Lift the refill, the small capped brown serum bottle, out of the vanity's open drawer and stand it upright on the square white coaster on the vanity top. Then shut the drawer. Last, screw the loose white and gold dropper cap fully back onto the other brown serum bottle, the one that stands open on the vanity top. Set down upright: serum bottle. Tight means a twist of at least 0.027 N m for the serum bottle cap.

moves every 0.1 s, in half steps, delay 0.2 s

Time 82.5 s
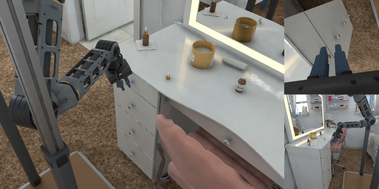C544 R487698463522595522415529457021e435636369

R523462499481470507500e542530534
R526464501482470508503
R527468503484470510500
R529468504484468510504
R531472504485468511500
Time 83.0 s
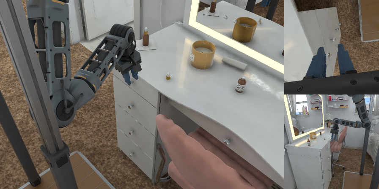C544 R494689463511599511429515432027e445643378

R534478504485468511503
R536486505488470511500
R537492506491470508504e564502522
R540494509496468502500e575486500
R543496509499470499500e577476488
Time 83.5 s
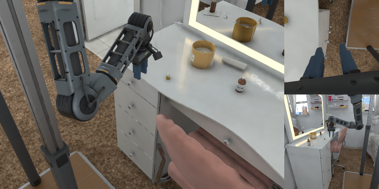C544 R503684464500600500450500413038e460647388

R543498511500476500500e573472490
R542498513500482500500e570470493
R543498514501490499500e565472496
R543498514e561474498
R543498514e560472502
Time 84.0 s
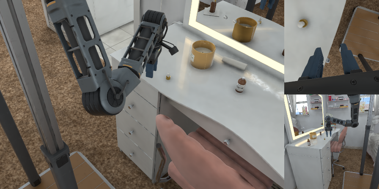C544 R515684468500600499469499405038e479641387

R542496516e554474505
R539496516e540482512
R535496515
R528496514
R523496513
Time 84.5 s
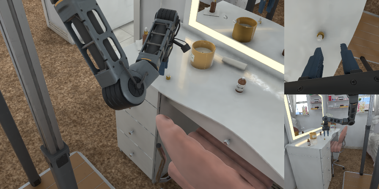C544 R526684472500600500468500405038e491635390

R519496509
R515498508
R512498505
R509498505
R506496502
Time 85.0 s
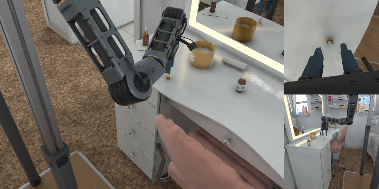C544 R531684475500600500468500405038e495635393

hold
R500496500
hold
hold
hold
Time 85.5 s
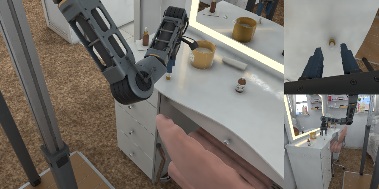C544 R532684475500600500468500405038e496635393

hold
hold
hold
hold
R497498500
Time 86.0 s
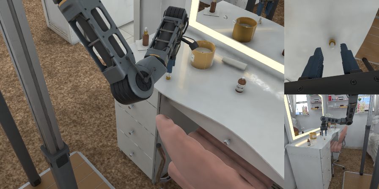C544 R532684475500600500468500405038e496635393

R496502499
R496510499
R496514499
R494518500
R496518502500500500497
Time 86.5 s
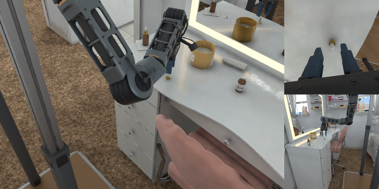C544 R531687475500600500468500405038e495635393

R497520500
R499522499
R500522497
R499522499501500501497
R499520499
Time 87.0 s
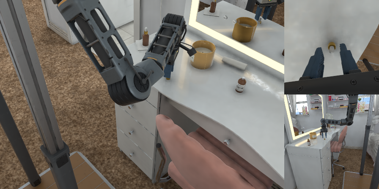C544 R531693475500600500468500405035e493637394

R499516499
R499510499
R499506499
hold
hold
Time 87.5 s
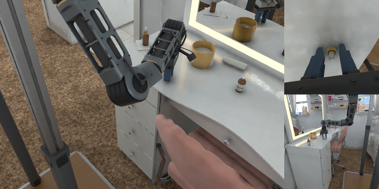C544 R531697475499600500468500405033e492637394

hold
R499496499500500497493
hold
hold
hold
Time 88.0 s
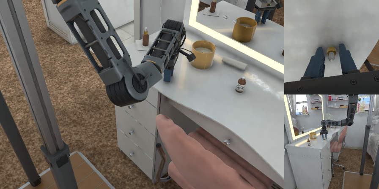C544 R531697475500600500468500405032e492637394

R499498499500500500493
hold
R500498500500500500493
hold
R499496499500500500493
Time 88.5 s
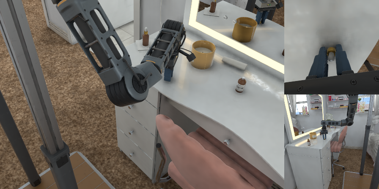C544 R531697475500600500468500405018e492637394

hold
R499494499
R499490499
R500482497
R503474497
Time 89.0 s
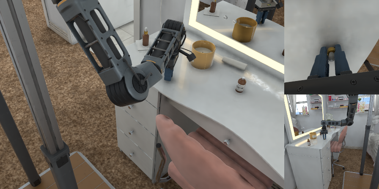C544 R531697475500600500468500405017e492637394

R508464494
R514454491
R523450483
R535448478
R546452472e522480490
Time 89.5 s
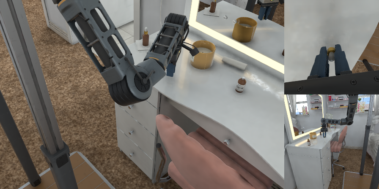C544 R534688473500600500468500405017e495634392

R555460468
R559466467
R559470467
R558474468
R559476467
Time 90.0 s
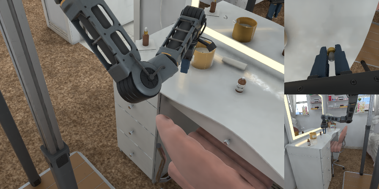C544 R549678465500600500468500405017e502628389

R564478466
R568482472e527474503
R571486474e529476510
R572488478
R574490485
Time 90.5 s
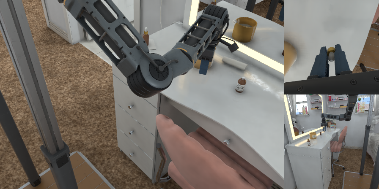C544 R566674458500600500468500405017e509620389

R575494491
R573494495
R572492500
R570492506
R564494506
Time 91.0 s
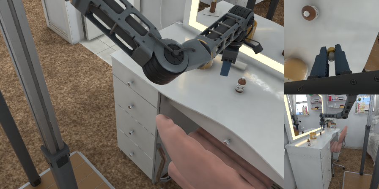C544 R586673456500600500468500405017e520612395

R556496506
R549496505
R537496506
R527494505
R517496505
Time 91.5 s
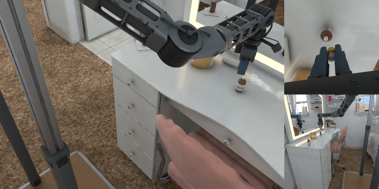C544 R601673458500600500468500405017e528606405

R510496504
hold
R500496500
hold
hold
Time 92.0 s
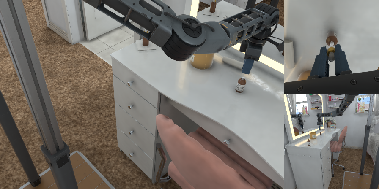C544 R604672459500600500468500405017e529604408

hold
R499500499
R499504499
R499508499
R499508499
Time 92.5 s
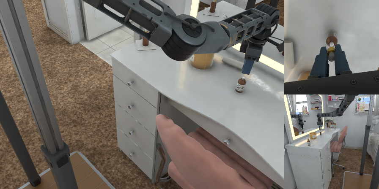C544 R604673459500600500468500405017e529604408

R497508500
R497508500
R497508500e498510509
R497508500e498510509
R497508500e499508507
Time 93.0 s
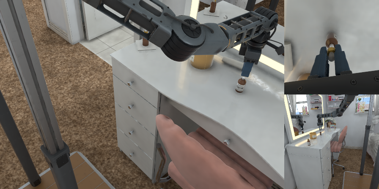C544 R604676459500600500468500405017e529606409

R499506499
R499506499
R497506500
R497504500
R499502499
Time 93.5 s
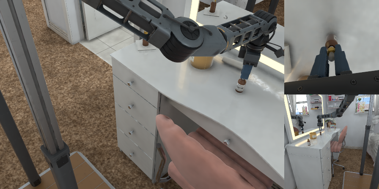C544 R604679459500600500468500405017e528607410

R499500499
R499500501
R499500501
R499500499
hold
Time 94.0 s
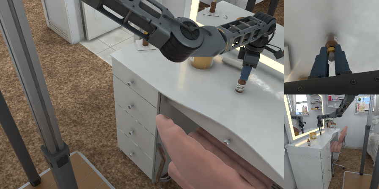C544 R604681459500600500468500405017e528608411

R499500499
hold
R497496500
hold
hold
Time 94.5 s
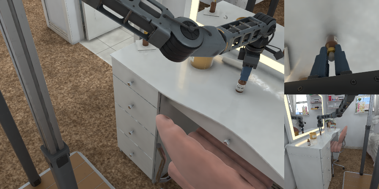C544 R604681459500600500468500405017e528608411

hold
hold
hold
hold
R497498500
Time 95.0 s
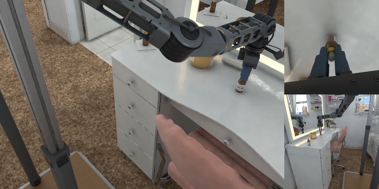C544 R604681459500600500468500405017e528608411

R497500500
R497502500
R497504500
R497504500500504500500
R497502500500512500500
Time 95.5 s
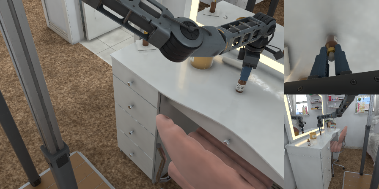C544 R604681459500600500468500405017e528608411

R497502500500520500500
R497502500500528500500
R497502500500538500500
R497502500501546501500
R497502500501552501500
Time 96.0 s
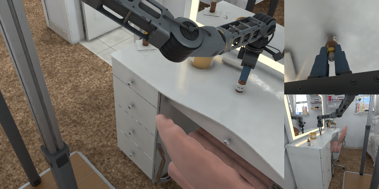C544 R604681459500600500450500413017e528608412

R497502500500558500500
R497502500500560500500
R497502500500562500500
R497502500500562500500
R497502500500562500500
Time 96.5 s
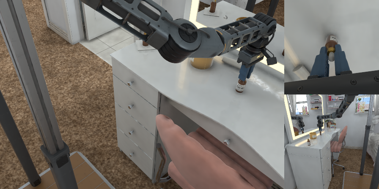C544 R604681459500600500414500449017e527610413

R497502500500562500500
R497500500500562500500
R499502501500562500500
R499502501500562500500
R497502500500562500500
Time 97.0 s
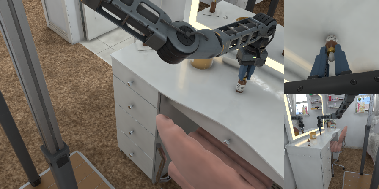C544 R604681459499600500400499501017e527612414

R497502500499562499500
R497502500499562499500
R497500500500562500500
R497502500501562499500
R497502500501562499500
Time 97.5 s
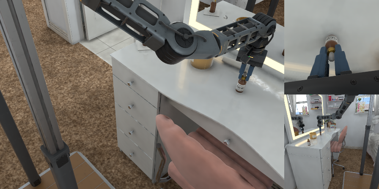C544 R604681459500600500415500553017e526614415

R497502500500562500500
R499502499500562500500
R499502499500562500500
R497502500500562500500
R497502500500562500500
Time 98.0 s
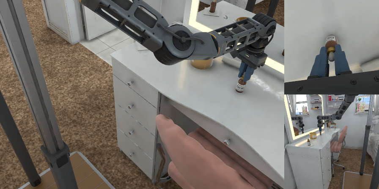C544 R604681459500600500456499590017e525616416

R497502500499562499500
R497502500500562500500
R499502499500560500500
R499500499500554500500
R497502500500546500500
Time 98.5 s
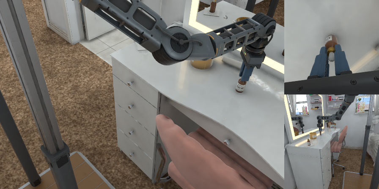C544 R604681459500600500509500600017e524618418

R497502500499530499500
R497502500499514499500
R499502499500504500500
hold
hold
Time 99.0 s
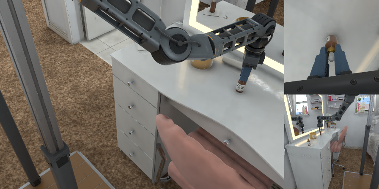C544 R604682459500600500531500595017e523619419

R497502500499502499500
R497502500499506499500
R497502500500512500500
R499502499500518500500
R497504500500520500500
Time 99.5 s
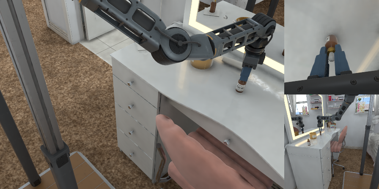C544 R604682459500600500535500594017e523619419

R497504500500522500500
R497502500500522500500
R497502500500522500500
R497504500500522500500
R497502500500524500500
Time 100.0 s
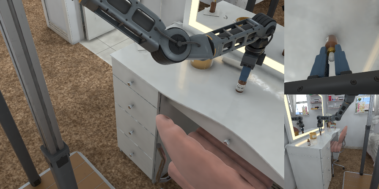C544 R604682459500600500552500585017e523619420

R497502500500524500500
R497504500500522500500
R499504499500522500500
R497502500500522500500
R497502500500522500500
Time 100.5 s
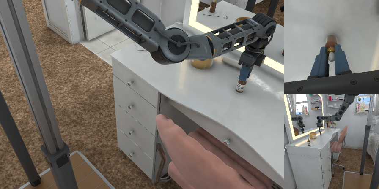C544 R604682459500600500568500573017e523620420

R497504500499522499500
R497504500500524500500
R497504500500524500500
R497502500500522500500
R497504500500522500500
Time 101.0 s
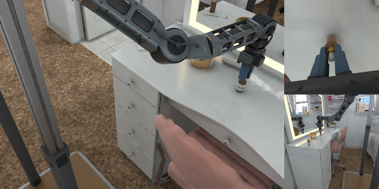C544 R604682459499600500582500558017e522620421

R497504500500522500500
R497502500500522500500
R497504500500522500500
R497502500500524500500
R497502500500524500500
